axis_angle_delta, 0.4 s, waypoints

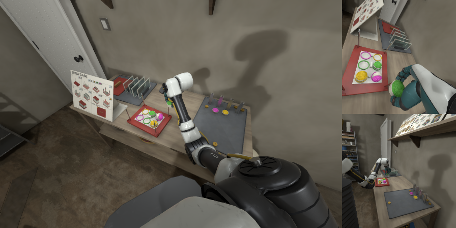R 546 -276 201, -5 2 -100, 100 3 -5, 42, tips 15 17 124, 23 74 125, 7 75 125, -10 41 59, -22 40 54. Base. Camera 67 -39 691, 60 -30 -74, -45 -89 0

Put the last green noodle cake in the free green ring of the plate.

position: 3.8 9.3 -0.9; rotation: 0.02 -0.05 1.00 25.9; gripper: 2.8; thumb: 0.0 0.6 -0.1; index: 0.0 -0.2 0.0; middle: 0.0 -0.3 -0.1; ring: 0.0 0.0 0.0; little: 0.0 0.0 0.0
base: 0.0 0.0 0.0
